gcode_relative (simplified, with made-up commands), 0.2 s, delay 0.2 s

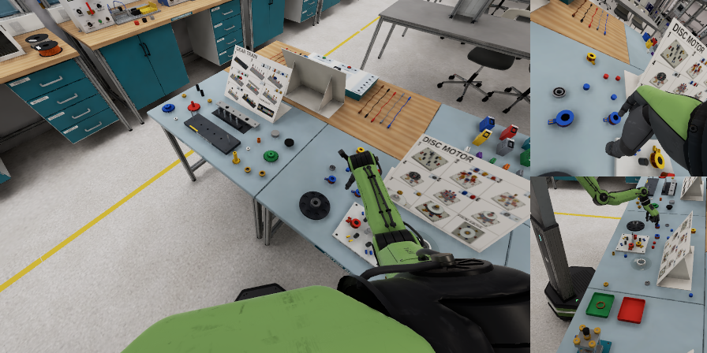R 489 -458 104, -4 13 -99, 26 -96 -14, 36, tips 15 11 124, 15 82 125, 6 44 74, -10 40 66. Base. Head -10 56. Camera 119 -13 825, 55 -10 -83, -18 -98 0

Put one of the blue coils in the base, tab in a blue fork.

G91 G1 X18.6 Y7.6 Z-0.6 A-1.0 B-0.5 C6.9 S36.6
